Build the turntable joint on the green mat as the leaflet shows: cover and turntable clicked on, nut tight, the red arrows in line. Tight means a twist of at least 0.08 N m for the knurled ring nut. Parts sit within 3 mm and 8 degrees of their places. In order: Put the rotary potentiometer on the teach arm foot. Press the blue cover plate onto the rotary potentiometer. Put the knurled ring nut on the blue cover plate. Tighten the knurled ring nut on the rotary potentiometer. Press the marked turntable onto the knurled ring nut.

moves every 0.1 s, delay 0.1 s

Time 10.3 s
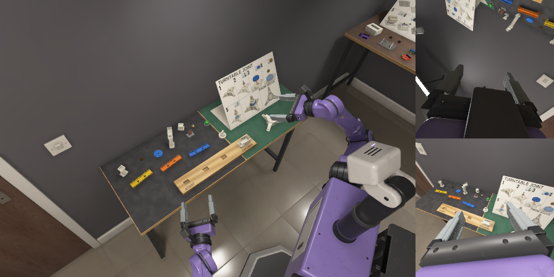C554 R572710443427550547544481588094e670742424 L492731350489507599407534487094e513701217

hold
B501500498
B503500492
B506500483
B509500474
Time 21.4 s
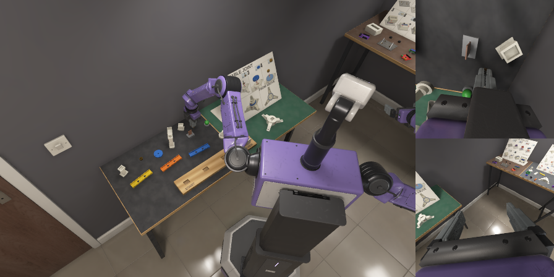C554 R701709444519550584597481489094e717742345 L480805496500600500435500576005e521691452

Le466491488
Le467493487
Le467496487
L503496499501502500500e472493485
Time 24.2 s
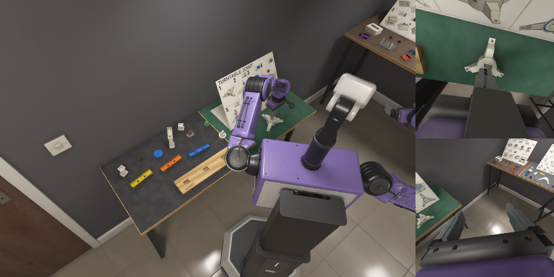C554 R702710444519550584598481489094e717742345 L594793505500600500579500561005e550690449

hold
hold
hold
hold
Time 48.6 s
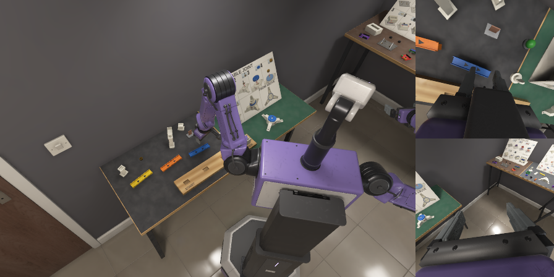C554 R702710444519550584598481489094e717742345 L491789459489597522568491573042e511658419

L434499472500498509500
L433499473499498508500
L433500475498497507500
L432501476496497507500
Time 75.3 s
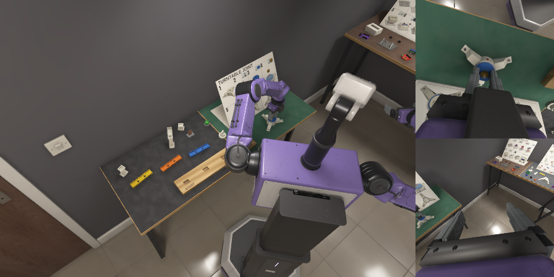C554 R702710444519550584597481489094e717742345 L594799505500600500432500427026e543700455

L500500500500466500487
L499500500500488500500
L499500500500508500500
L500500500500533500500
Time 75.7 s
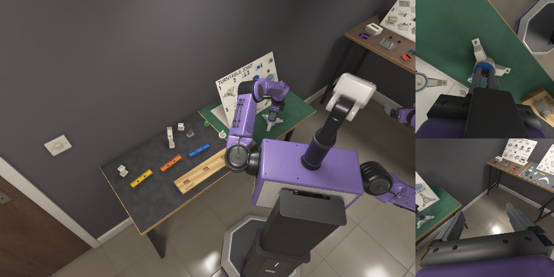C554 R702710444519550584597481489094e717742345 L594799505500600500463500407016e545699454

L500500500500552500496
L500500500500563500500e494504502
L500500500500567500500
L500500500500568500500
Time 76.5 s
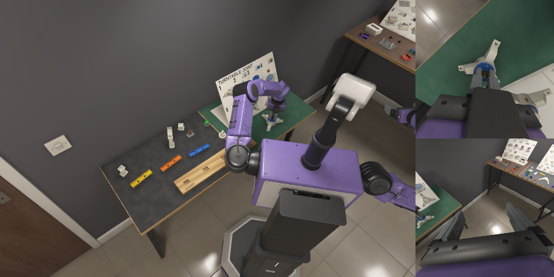C554 R702710444519550584597481489094e717742345 L594799505500600500403500525016e541702456

L500500500500569500500
L500500500500568500500
L500500500500568500500
L500500500500568500500e496503501
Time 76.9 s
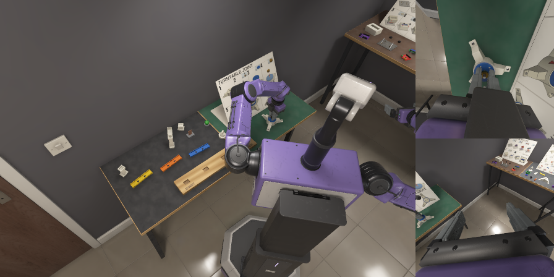C554 R702710444519550584598481489094e717742345 L594799505499600500453500588016e539704457

L500500500500568500500
L500500500500568500500
L500500500500569500500
L500500500499569500500
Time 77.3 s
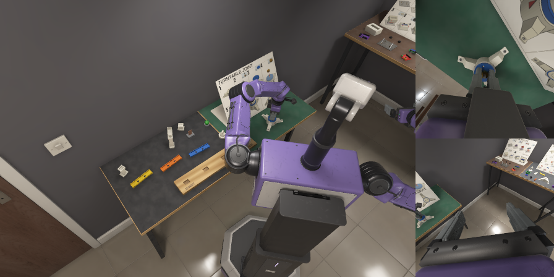C554 R702710444519550584597481489094e717742345 L594799505500600501534500594016e537705457

L500500500499568500500e499503501
L500500500500568500500
L500500500500568500500
L500500500500569500500
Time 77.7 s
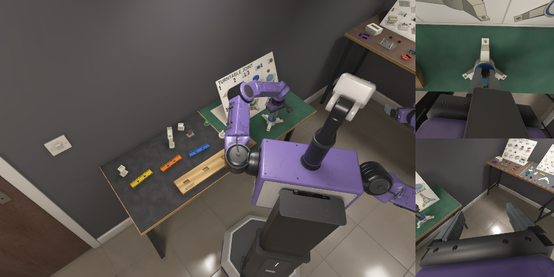C554 R702710444519550584597481489094e717742345 L594799505500600500592500538016e536706458

L500500500500565500500
L500500500500545500500
L500500499500523500500
hold
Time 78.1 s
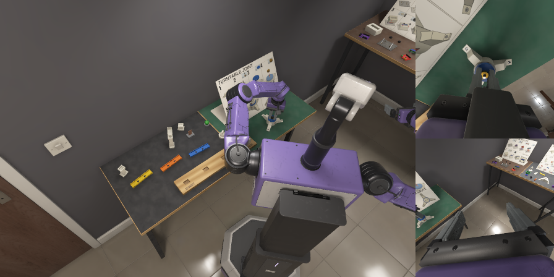C554 R702710444519550584597481489094e717742345 L594799505500600500596500471016e535708458

hold
hold
L500500500500477500510
L500500500500454500509e504496499
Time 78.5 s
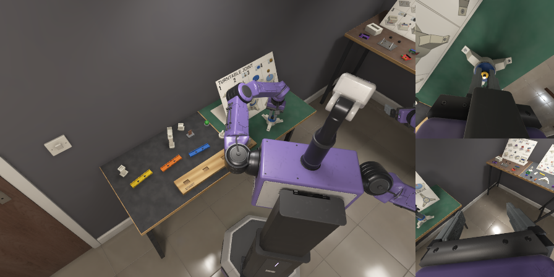C554 R702710444519550584597481489094e717742345 L594799505500600500595500469016e535708458

L500500500500437500500
L500500500500433500500
L499500500500432500500
L499500500500431499500
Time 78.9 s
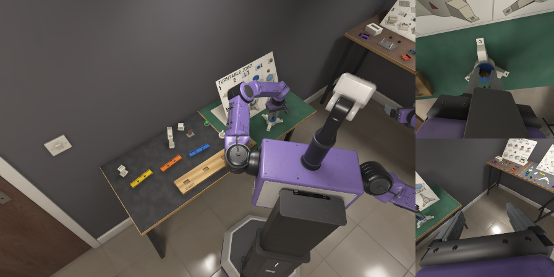C554 R702710444519550584597481489094e717742345 L594800505500600500591500541025e536707458

L500500500500431499500e503496499
L500500500500432500500
L500500500500432500500
L500499500500432500500
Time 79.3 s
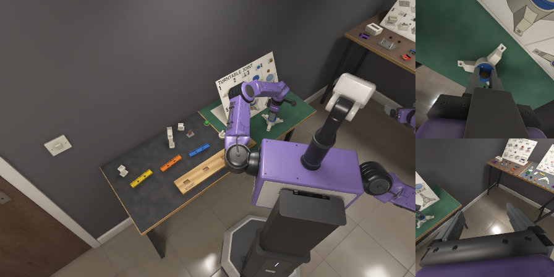C554 R702710444519550584597481489094e717742345 L594800505500600500531500595025e537706457

L500499500500432500500
L500500500500432500500e506495498
L500500500500431500500
L500500500501431500500
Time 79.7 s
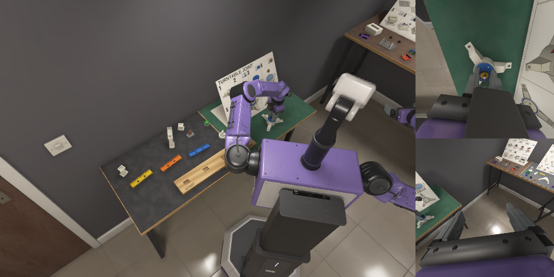C554 R702710444519550584597481489094e717742345 L594800505500600500451500587025e538705457

L500500500500432500500
L500500500500432500500
L499499500500432500500e507493497
L500499500500432500500
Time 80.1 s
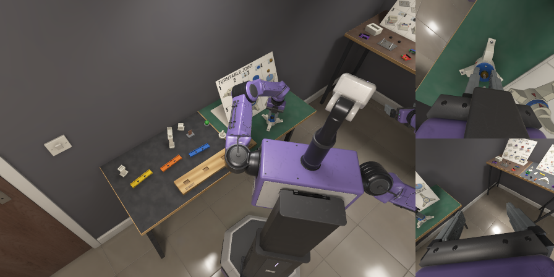C554 R702710444519550584597481489094e717742345 L594800505500600500402500522025e540703457

L500500500500432500500
L500500500500432500500
L499500500500431500500
L499500500500434500500e510493496
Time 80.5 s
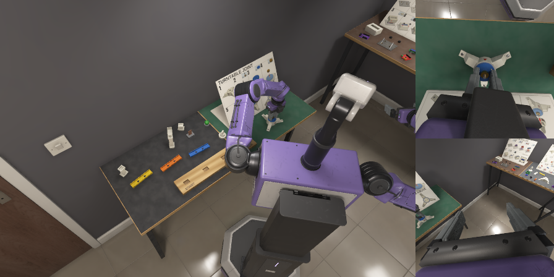C554 R702710444519550584597481489094e717742345 L594799505500600500418500442025e542701456

L500500500500448500500
L500499500500466500487
L500499500500488500500
L500500500500508500500
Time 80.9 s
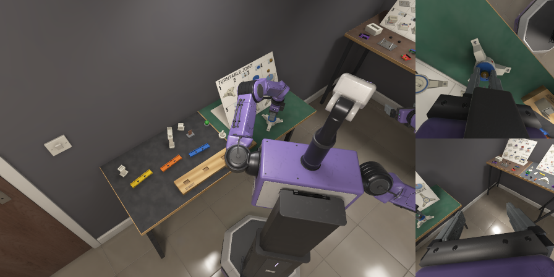C554 R702710444519550584597481489094e717742345 L594799505500600500464500407017e545699454

L500500500500533500500
L500500500500552500500
L500500499500563500500
L500500499500567500500
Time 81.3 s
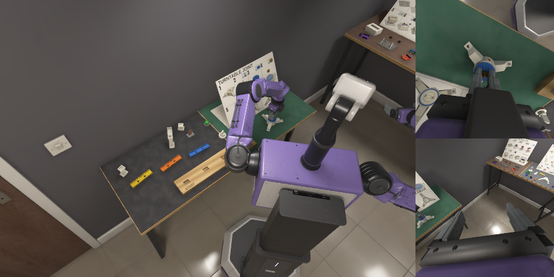C554 R702710444519550584597481489094e717742345 L594799505500600500429500429017e544700455

L500500499500568500500e494505503
L500500499500568500500
L500500500500568500500
L500500500500568500500
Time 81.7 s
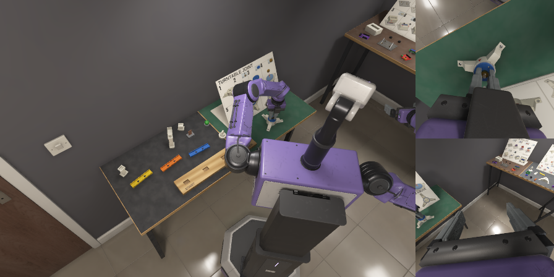C554 R702710444519550584597481489094e717742345 L594799505500600500400500504017e541702456

L500500500500569500500
L500500500500569500500e497504502
L500500500500568500500
L500500500500568500500
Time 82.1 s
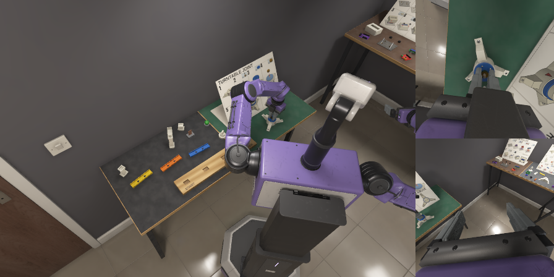C554 R702710444519550584597481489094e717742345 L594799505500600500436500577017e539704457

L499500500500568500500
L499500500500568500500
L499500500500568500500
L499500500500569500500e499502501
